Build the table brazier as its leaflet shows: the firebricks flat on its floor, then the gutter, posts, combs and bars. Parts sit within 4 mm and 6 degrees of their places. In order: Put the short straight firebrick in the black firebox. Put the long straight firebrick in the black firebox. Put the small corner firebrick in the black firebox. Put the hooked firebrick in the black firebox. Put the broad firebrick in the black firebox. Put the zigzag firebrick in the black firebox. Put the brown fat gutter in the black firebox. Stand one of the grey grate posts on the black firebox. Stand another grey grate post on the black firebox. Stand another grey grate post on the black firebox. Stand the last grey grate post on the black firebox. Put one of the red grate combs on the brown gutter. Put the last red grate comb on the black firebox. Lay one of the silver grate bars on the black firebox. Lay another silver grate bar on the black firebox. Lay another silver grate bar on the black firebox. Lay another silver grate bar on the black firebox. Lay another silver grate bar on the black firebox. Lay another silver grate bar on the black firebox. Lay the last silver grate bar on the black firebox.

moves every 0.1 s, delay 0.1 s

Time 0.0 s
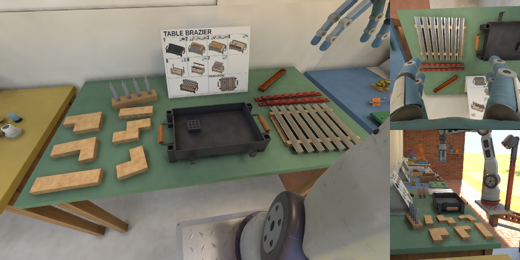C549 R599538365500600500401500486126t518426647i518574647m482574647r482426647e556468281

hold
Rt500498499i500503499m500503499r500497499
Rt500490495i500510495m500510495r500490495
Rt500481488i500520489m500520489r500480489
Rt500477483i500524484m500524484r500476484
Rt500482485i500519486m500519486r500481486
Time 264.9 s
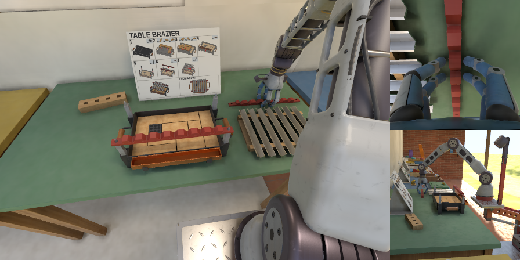C549 R585621405499600500491500600025t518479645i518520645m482521645r482477645e566499334

Rt500516494i500477490m500477491r500522491
Rt500518493i500474488m500475489r500525489
Rt500518492
Rm500475488
Ri500474487
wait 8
R500497500
R499494500
R500491500
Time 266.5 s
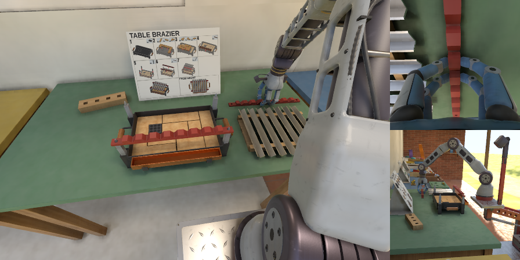C549 R585621405499600500491500600016t518483644i518515644m482515644r482483644e566499334

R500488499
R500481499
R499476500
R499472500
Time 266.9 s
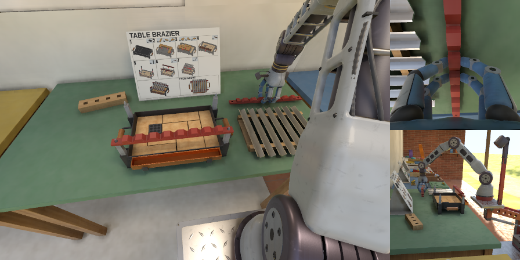C549 R585616405499600500491500600016t518483644i518515644m482515644r482483644e565497331

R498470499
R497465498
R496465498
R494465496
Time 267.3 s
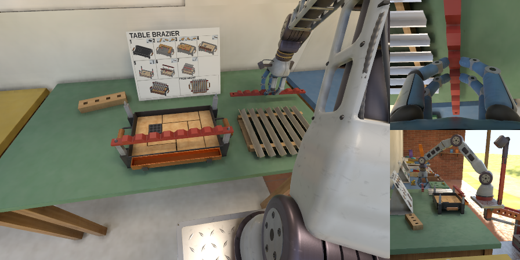C549 R584603405499600501491499600016t518483644i518515644m482515644r482483644e563492326

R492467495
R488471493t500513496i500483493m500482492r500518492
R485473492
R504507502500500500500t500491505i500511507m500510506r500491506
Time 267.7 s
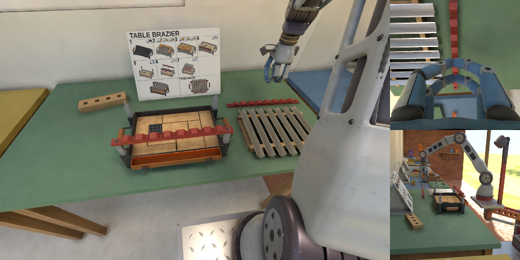C549 R580589403499600501491499600000t518493641i518503639m482504640r482494640e560486320

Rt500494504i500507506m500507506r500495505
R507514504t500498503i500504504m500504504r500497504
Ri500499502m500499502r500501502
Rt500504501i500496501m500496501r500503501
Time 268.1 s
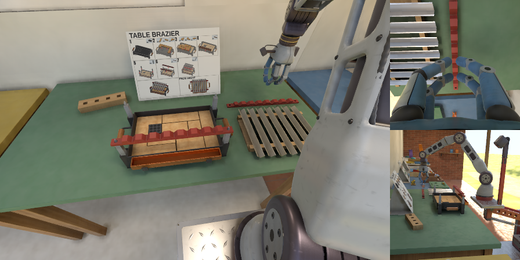C549 R581591403499600501491499600006t518488646i518510646m482511646r482489646e561487321

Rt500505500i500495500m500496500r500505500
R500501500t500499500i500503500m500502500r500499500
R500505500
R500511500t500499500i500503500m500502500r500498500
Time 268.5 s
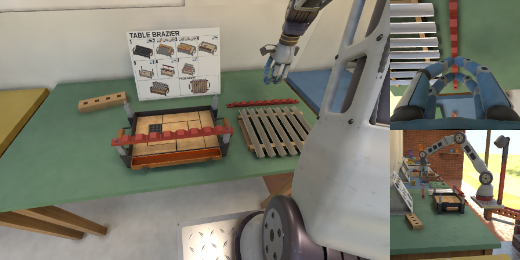C549 R581591403499600501491499600000t518492647i518507647m482508647r482492647e561487321

R501520499t500497500i500504500m500504500r500496500
R502527499t500498500i500502500m500502500r500498500
R502531500499500499500t500495500i500505500m500505500r500495500
R501532501t500499500i500502500m500502500r500498500
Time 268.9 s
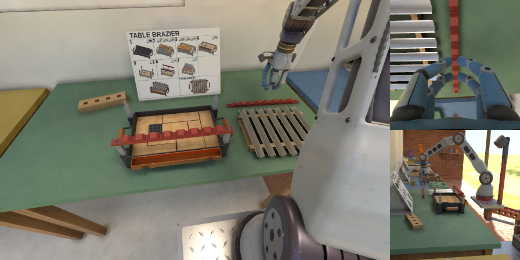C549 R582599403499600501491499600008t518488647i518512647m482512647r482488647e561489323

R500532501t500496500i500504500m500504500r500496500
R500528500t500494500i500507500m500507500r500493500
R501521500t500491500i500510500m500510500r500490500
R501512499t500491500i500510500m500510500r500490500
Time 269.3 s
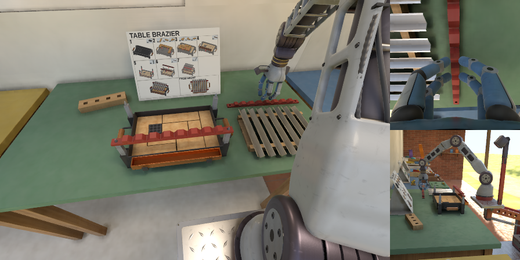C549 R582612403500600500491500600017t518483647i518516647m482516647r482484647e563494329

R500505499m500506500
Rr500497500
hold
R500500500
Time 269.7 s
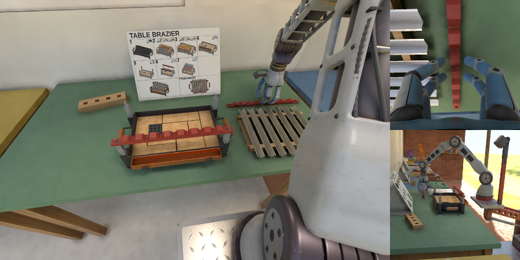C549 R582615403500600500491500600036t518474647i518526647m482526647r482474647e563495330

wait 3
R500501500
R501503500
R501505500
R501506501
R501506501
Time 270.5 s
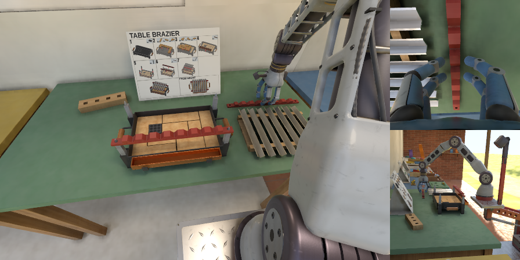C549 R582616403500600500491500600036t518474647i518526647m482526647r482474647e563496331

R501506501
R500506501
R500507501
R500506500500500501500
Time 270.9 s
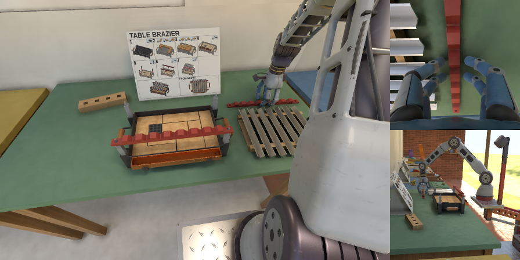C549 R583619403500600500491500600036t518474647i518526647m482526647r482474647e564497332

R501505500
R501503500
hold
R500500500
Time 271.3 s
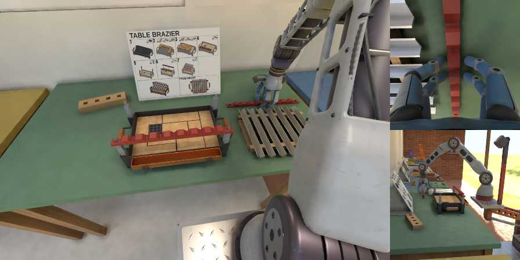C549 R583621403499600500491500600036t518474647i518526647m482526647r482474647e564498333

Rm500501500
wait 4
Rt500503500i500497500m500497500r500503500
Rt500504499i500495499m500495499r500505499
Rt500510497i500485496m500486496r500514496
Rt500516495i500477492m500478492r500522492
Rt500498501i500502501m500503501r500498501
Rt500499501i500500501m500501502r500501501
